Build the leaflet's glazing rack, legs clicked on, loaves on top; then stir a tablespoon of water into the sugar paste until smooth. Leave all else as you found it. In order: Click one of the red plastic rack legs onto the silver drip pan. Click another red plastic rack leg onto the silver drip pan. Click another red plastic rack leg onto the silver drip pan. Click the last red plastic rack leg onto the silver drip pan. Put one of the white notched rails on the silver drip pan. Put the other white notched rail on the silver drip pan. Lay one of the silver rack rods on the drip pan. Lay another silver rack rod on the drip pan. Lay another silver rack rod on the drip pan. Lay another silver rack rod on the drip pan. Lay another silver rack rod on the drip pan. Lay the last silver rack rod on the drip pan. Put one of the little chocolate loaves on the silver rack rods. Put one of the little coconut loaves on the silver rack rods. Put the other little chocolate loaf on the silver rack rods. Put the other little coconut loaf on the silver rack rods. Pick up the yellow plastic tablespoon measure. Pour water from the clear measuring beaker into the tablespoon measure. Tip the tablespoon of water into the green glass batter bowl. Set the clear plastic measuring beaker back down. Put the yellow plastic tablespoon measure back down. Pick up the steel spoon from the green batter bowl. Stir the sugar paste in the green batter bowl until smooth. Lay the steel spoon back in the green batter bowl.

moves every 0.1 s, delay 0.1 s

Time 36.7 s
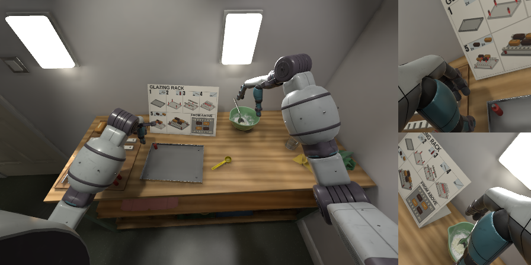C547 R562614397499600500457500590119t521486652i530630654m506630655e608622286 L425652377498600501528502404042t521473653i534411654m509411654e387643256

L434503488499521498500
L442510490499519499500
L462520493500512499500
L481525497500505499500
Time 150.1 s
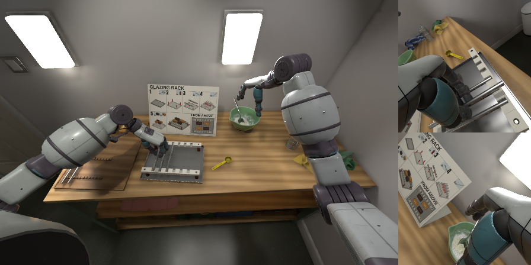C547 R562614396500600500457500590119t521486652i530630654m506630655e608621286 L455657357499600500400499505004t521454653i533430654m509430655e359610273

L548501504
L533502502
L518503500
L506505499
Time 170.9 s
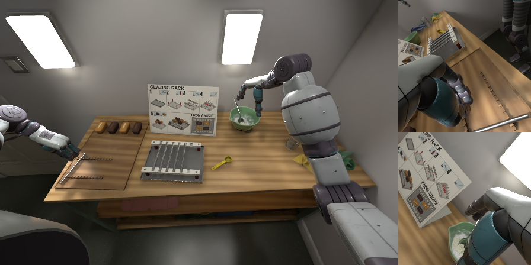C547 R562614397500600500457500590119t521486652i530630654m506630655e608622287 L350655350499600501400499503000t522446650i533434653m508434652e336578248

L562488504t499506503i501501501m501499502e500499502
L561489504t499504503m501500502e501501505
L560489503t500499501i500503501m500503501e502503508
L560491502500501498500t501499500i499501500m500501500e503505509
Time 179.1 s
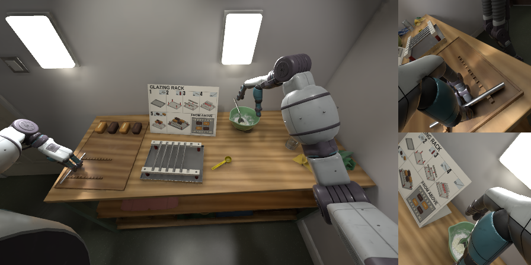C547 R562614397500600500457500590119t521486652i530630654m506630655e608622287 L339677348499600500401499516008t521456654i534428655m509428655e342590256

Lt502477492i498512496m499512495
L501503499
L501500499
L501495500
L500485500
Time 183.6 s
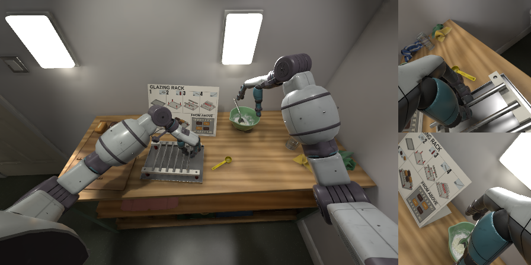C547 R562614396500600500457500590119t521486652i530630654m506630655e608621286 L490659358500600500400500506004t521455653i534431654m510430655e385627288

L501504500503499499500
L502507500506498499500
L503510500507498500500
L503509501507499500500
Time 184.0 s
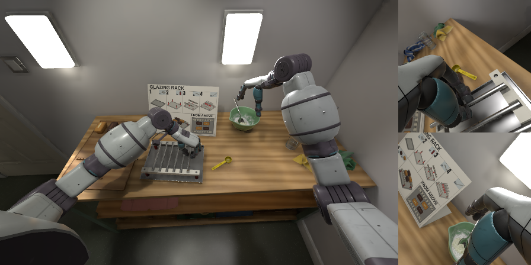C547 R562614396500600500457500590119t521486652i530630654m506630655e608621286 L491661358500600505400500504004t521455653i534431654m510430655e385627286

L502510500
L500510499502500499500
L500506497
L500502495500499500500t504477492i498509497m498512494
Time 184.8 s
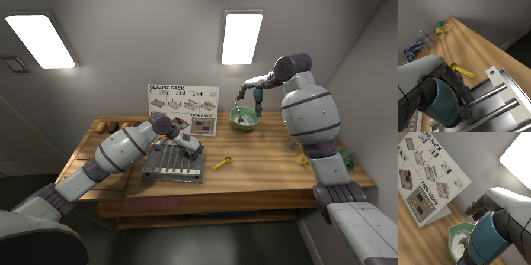C547 R562614397500600500457500590119t521486652i530630654m506630655e608622287 L492666357501600504400501503004t520455653i534432654m509431654e385629285

L501507502
hold
Lt502485494i498507497m500506498
L500498500
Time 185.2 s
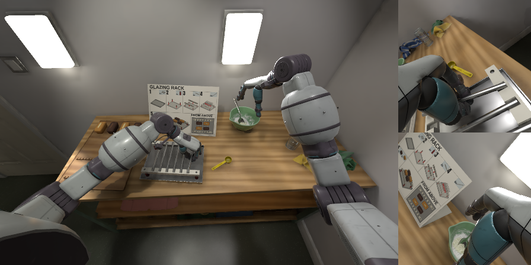C547 R562614396500600500457500590119t521486652i530630654m506630655e608621286 L492667357500600501400500504000t522446651i533435653m508436652e386629285

hold
Li499508497
hold
L500501500
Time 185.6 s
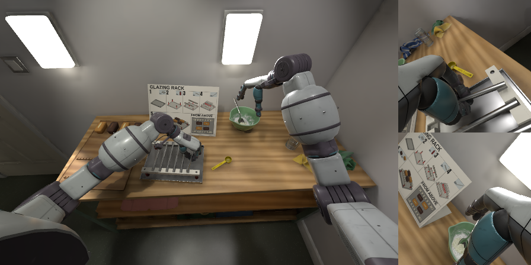C547 R562614396500600500457500590119t521486652i530630654m506630655e608621286 L492668357500600501400500503000t522446651i534435653m509437652e386629285

Lm499506497
hold
hold
L499499499500498503500t502485494
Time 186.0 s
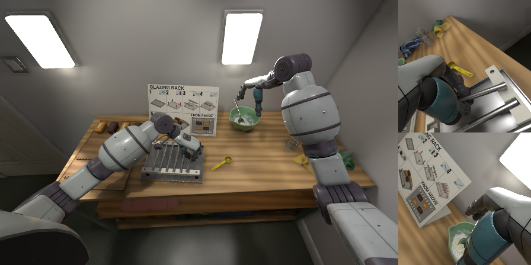C547 R562614396500600500457500590119t521486652i530630654m506630655e608621286 L492668357500600501400500503000t522446651i534435653m509437652e386629285

L499499499500496505500
L498498500501495507500
L498498500501495509500
L498498500501494510500
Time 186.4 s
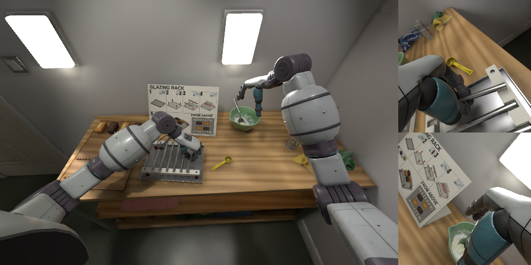C547 R562614396500600500457500590119t521486652i530630654m506630655e608621286 L491667357491600501400491497000t522446651i534435653m509437652e387628287

L499500500501494509500
L498501501501494509500
L498500501502494509500
L498500501502495507500
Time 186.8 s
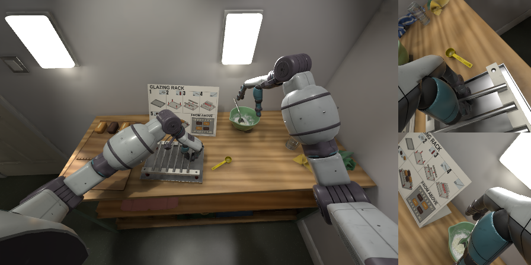C547 R562614396500600500457500590119t521486652i530630654m506630655e608621286 L489667357479598501403479489000t522446651i534435653m509437652e388628289

L499501500501497505500
L499501500500499503500
hold
hold
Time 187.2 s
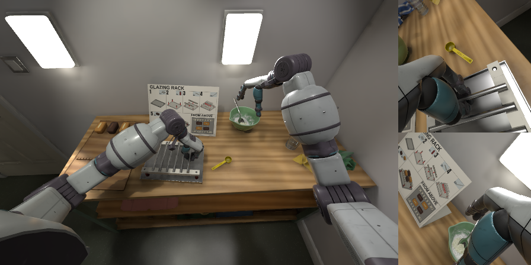C547 R562614396500600500457500590119t521486652i530630654m506630655e608621286 L489667357473596501405473485000t522446651i534435653m509437652e390628291

hold
L500501502501499500500
L499503504502498500500
L499505503
L500505501501499500500
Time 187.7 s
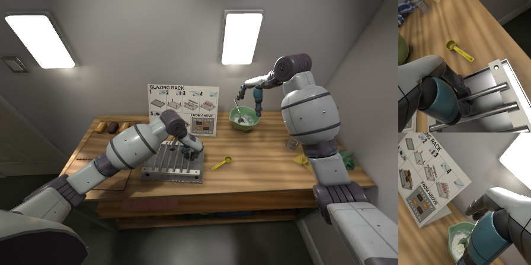C547 R562614396500600500457500590119t521486652i530630654m506630655e608621286 L488669358472596502405473483000t522446651i534435653m509437652e389628291

L501503499
L501502497
L500502497499500500500
L500503498498500500500
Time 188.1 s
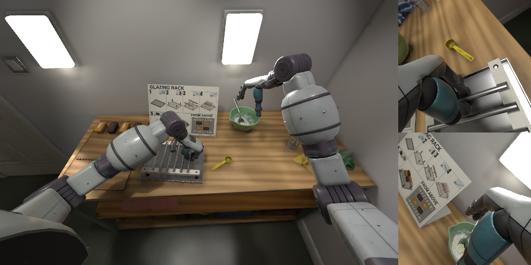C547 R562614396500600500457500590119t521486652i530630654m506630655e608621286 L489670358472596502405473483000t522446651i534435653m509437652e389628290

L500503500498500500500
L500502501498500500500
L500502501498500500500
L500502500498500500500
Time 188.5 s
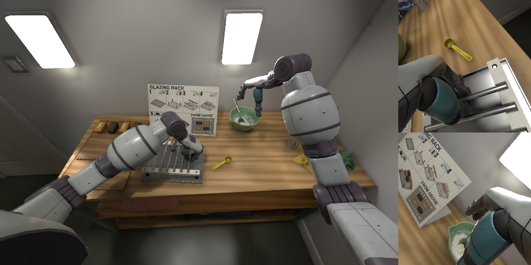C547 R562614396500600500457500590119t521486652i530630654m506630655e608621286 L488671358472596499405473483000t522446651i534435653m509437652e390628290

L500502500
hold
hold
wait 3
L501499500
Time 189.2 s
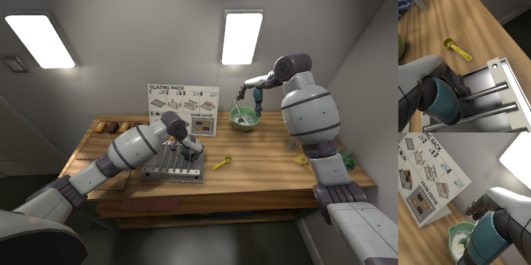C547 R562614396500600500457500590119t521486652i530630654m506630655e608621286 L488671358472596498405473484000t522446651i534435653m509437652e390629291

hold
hold
hold
Li499494501m499494500
hold
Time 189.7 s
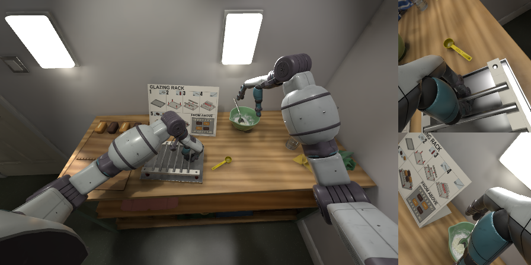C547 R562614396500600500457500590119t521486652i530630654m506630655e608621286 L489671358472596498405473484000t522446651i534435653m509437652e391629291

Li499494500m499494500
Li498494500m498494499
Li498494500m499494499
Li498494500m499493500
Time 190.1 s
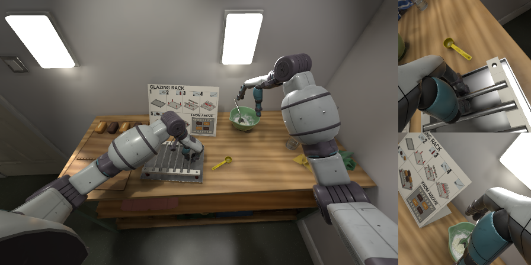C547 R562614396500600500457500590119t521486652i530630654m506630655e608621286 L488671358472596498405472484000t522440649i532425654m507428652e391629291

Li498494499m500492501
Li498494500m500491502
Li499493500m500491502
Li500491501m500491502
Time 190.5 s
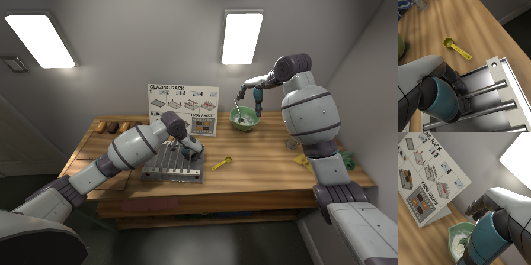C547 R562614396500600500457500590119t521486652i530630654m506630655e608621286 L488671358472596498405473484001t523439649i530417654m506418653e390628291

Li500492500m499491501
Li500491500m499492500
Li500493500m500493500
Lm500496500
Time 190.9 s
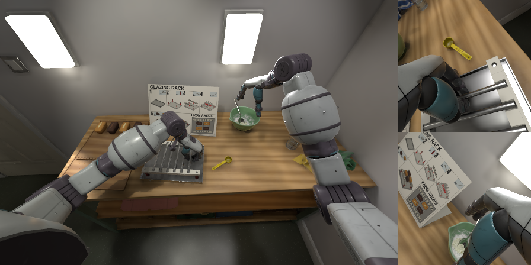C547 R562614396500600500457500590119t521486652i530630654m506630655e608621286 L488671358472596498405473484011t523439648i530407654m506407654e390628291

hold
Lt497514505i500490500m500491500
Lt495523506i500488500m500490500
Lt495523506m500490500
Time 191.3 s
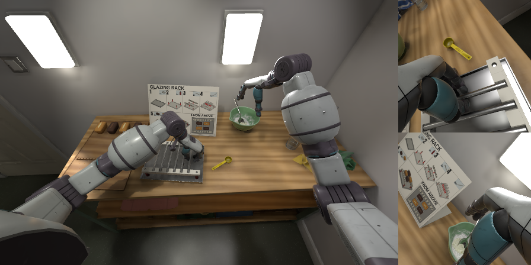C547 R562614396500600500457500590119t521486652i530630654m506630655e608621286 L489671358473596498405473484024t522444651i530399655m506400654e391629291

Lt496519503m500494500
L498501501t497515502
Lt498512501
Lt499507501
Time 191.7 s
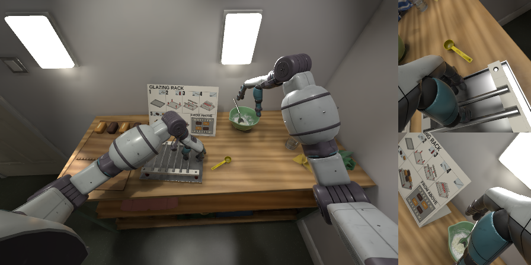C547 R562614396500600500457500590119t521486652i530630654m506630655e608622286 L489671358472596499405473484043t519456653i530392655m506392654e391629291

Lt500502500
Lt500498499
Lt501495498
Lt501494498
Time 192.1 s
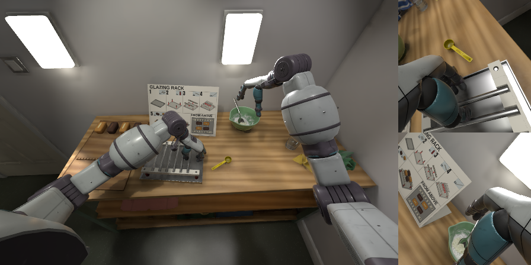C547 R562614396500600500457500590119t521486652i530630654m506630655e608622286 L489671358472596499405472484040t520452652i530392655m506392654e391629291

Lt501494498
Lt500496499
Lt499501501
L500498500t499505502
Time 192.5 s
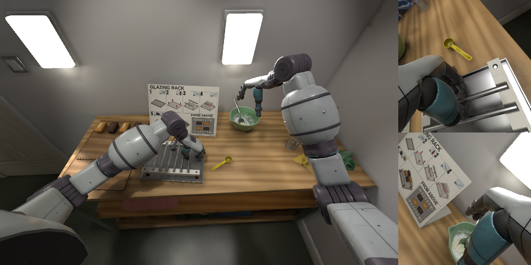C547 R562614396500600500457500590119t521486652i530630654m506630655e608621286 L489671358472596498405472484033t521445650i530392655m506392654e391629291

L499496500t499506502
L499494501
L499492501t500504501
L500489500
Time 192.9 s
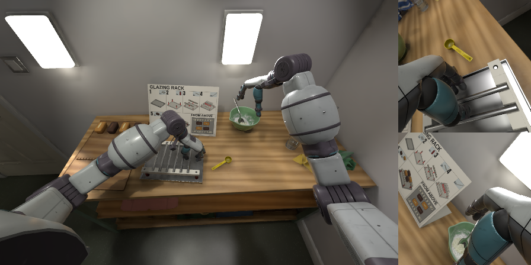C547 R562614396500600500457500590119t521486652i530630654m506630655e608621286 L489670358472596499405473484037t520449651i530392655m506392654e390628291

L500486499t500503501
L500483499
L499479500
L498477500
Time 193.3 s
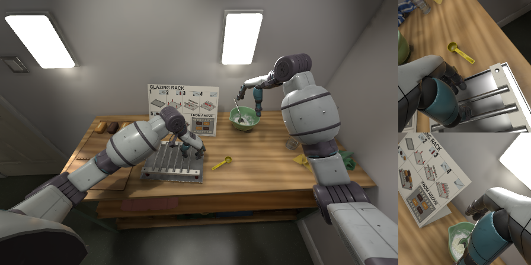C547 R562614396500600500457500590119t521486652i530630654m506630655e608621286 L488663358472596499405473484041t520453652i530392655m506392654e390626293

L498477501t500499500
L498485501
hold
hold
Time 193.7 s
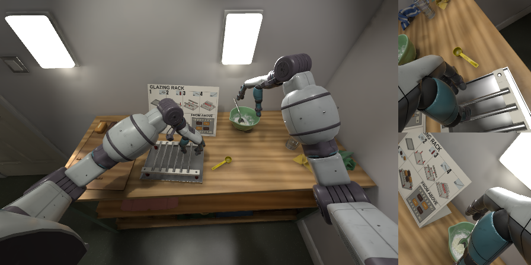C547 R562614397500600500457500590119t521486652i530630654m506630655e608622286 L488655358472596499405473484040t520452652i530392655m506392654e389624295

hold
L497488503t501519501i504515500m503515500
L491478508500501499500t501529501i504511500m503511500
L475480520500502497500
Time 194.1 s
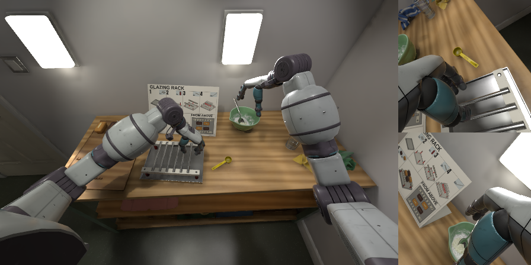C547 R562614396500600500457500590119t521486652i530630654m506630655e608621286 L487652359473596499405473484041t521461653i532400655m508399655e388622297

L459491530499503496500m501501500
L448497535499503495500e477486493
L446496537500503495500t500501500e479487493
L448496536500503495500
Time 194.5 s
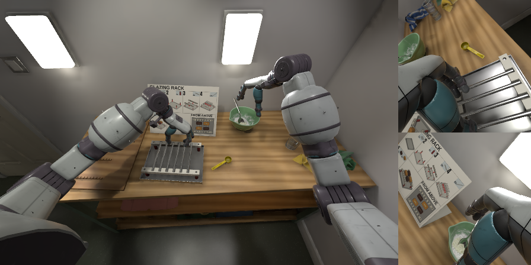C547 R562614396500600500457500590119t521486652i530630654m506630655e608622286 L473648369478597499403478488057t521481653i534403655m509403654e382617295

L450496537500503496500
L449497538500503496500
L446497538500503496500
L446499536500503496500
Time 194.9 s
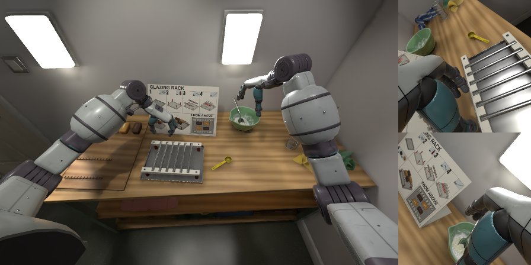C547 R562614396500600500457500590119t521486652i530630654m506630655e608622286 L448647386485599500401485493057t521481653i534403655m509403654e375610295

L447500535500502496500
L448502534500502496500
L448502535501503496500
L450504537500503496500
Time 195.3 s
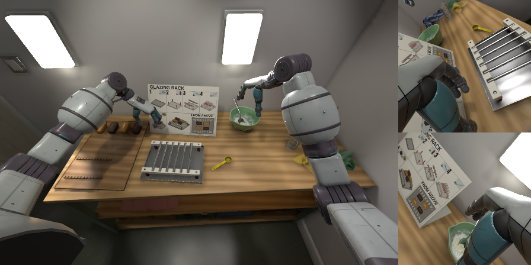C547 R562614396500600500457500590119t521486652i530630654m506630655e608621286 L427647401493600500400493497057t521481653i534403655m509403654e375605300

L451507538500503497500
L455515536500503497500
L460524531501503498500
L475529518
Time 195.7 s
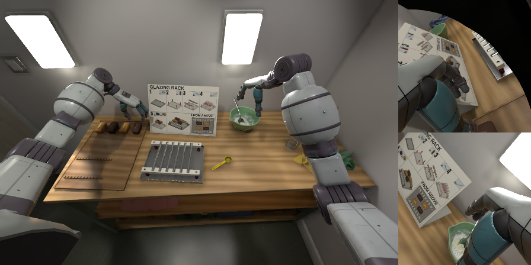C547 R562614396500600500457500590119t521486652i530630654m506630655e608621286 L407651416501600499400501501057t521481653i534403655m509403654e384599313

L489527507
L498519500500500502500
L500510499
L500504499
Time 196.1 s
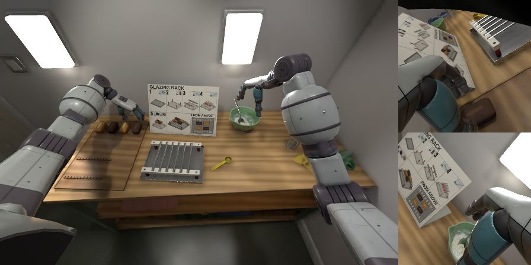C547 R562614396500600500457500590119t521486652i530630654m506630655e608621286 L402661419501600499400501502057t521481653i534403655m509403654e387599315

hold
hold
hold
L501508499
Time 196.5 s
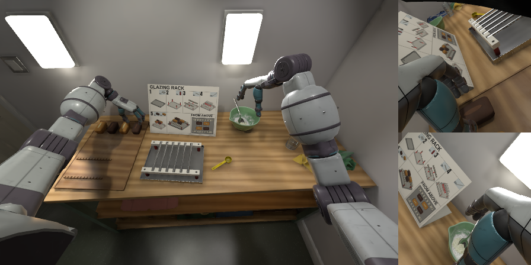C547 R562614396500600500457500590119t521486652i530630654m506630655e608621286 L402662419500600500400500502057t521481653i534403655m509403654e387599315

L501515499
L501519498
L500517499
L499518499
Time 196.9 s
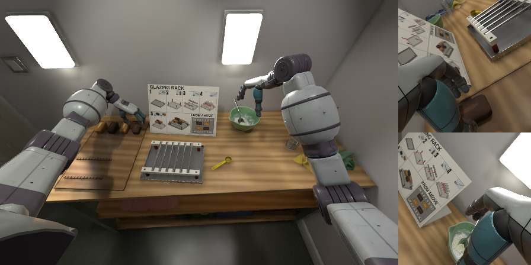C547 R562614396500600500457500590119t521486652i530630654m506630655e608622286 L402667418500600500400500502057t521481653i534403655m509403654e388601315

L500518498
L501514499
L501509500
hold
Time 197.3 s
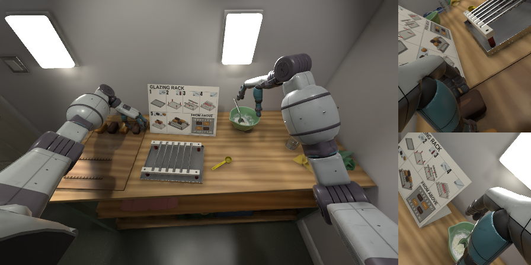C547 R562614396500600500457500590119t521486652i530630654m506630655e608622286 L402674417500600499400500502057t521481653i534403655m509403654e390602315

hold
hold
Lt500496500i500504500m500503500
Lt500495500i500505500m500505500
Lt500495500i500505500m500505500
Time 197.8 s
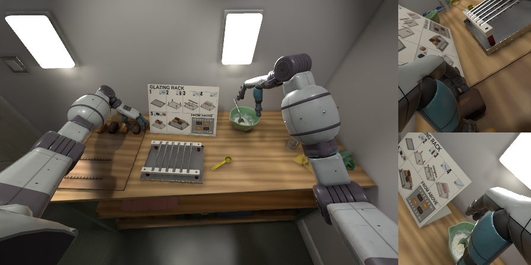C547 R562614396500600500457500590119t521486652i530630654m506630655e608622286 L402674418500600500400500502054t521479653i534405655m509405654e391602316

Lt500496500i500505500m500505500
Lt500496500i500505500m500505500
Lt500496500i500505500m500505500
Lt500496500i500505500m500505500
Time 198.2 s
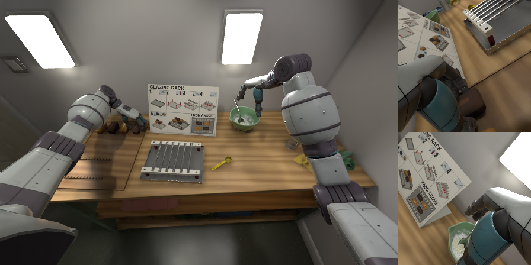C547 R562614396500600500457500590119t521486652i530630654m506630655e608621286 L402674418500600500400500502044t521475653i534411655m509410654e391602316

Lt500498500i500501500m500501500
Lt500494499i500502499m500501499
Lt501491498i499503499m500502499
Lm500503499
Lt501491499i499505500m500505499
